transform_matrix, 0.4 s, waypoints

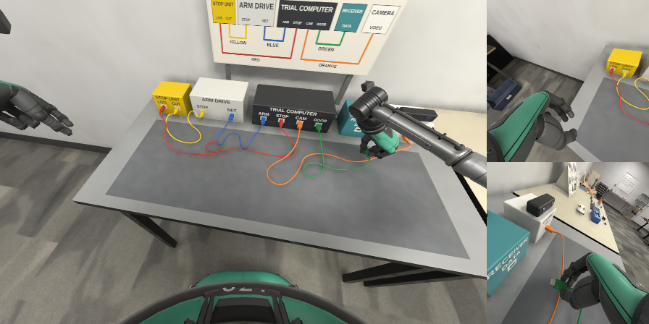R 506 -408 57, 14 -3 -99, -26 -96 -1, 9, tips 14 34 125, 24 59 126, 6 56 125, -10 43 56, -22 42 51. L 424 400 239, 3 -32 -95, -69 -69 21, 20, tips 15 -29 124, 24 -64 126, 6 -64 125, -10 -40 66, -21 -39 60. Base. Head 0 49. Camera 115 0 527, 59 0 -80, 0 -100 0
right matrix: 0.955 -0.263 0.139 0.506 -0.262 -0.965 -0.027 -0.408 0.141 -0.010 -0.990 0.057; gripper: 0.009; thumb: 0.014 0.034 0.125; index: 0.024 0.059 0.126; middle: 0.006 0.056 0.125; ring: -0.010 0.043 0.056; little: -0.022 0.042 0.051
left matrix: 0.722 -0.691 0.035 0.424 -0.646 -0.692 -0.324 0.400 0.248 0.212 -0.945 0.239; gripper: 0.020; thumb: 0.015 -0.029 0.124; index: 0.024 -0.064 0.126; middle: 0.006 -0.064 0.125; ring: -0.010 -0.040 0.066; little: -0.021 -0.039 0.060
base: 0.000 0.000 0.000
head: -0.001 0.848

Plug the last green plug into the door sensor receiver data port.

right matrix: 0.954 -0.267 0.139 0.516 -0.265 -0.964 -0.028 -0.410 0.141 -0.010 -0.990 0.057; gripper: 0.000; thumb: 0.017 0.054 0.117; index: 0.022 0.046 0.122; middle: 0.006 0.046 0.121; ring: -0.010 0.042 0.056; little: -0.021 0.041 0.052
left matrix: 0.723 -0.691 0.034 0.424 -0.646 -0.691 -0.324 0.400 0.247 0.212 -0.945 0.239; thumb: 0.015 -0.029 0.125
head: -0.002 0.847
